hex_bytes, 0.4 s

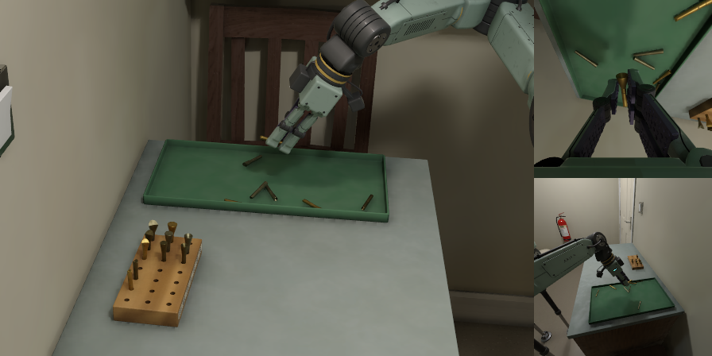R 51 688 1385, -48 87 12, 4 15 -99, 11. Base. Camera 790, 2 49 87, 100 -4 0

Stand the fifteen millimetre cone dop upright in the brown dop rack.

7E082880B80D7D2786FFF800800800
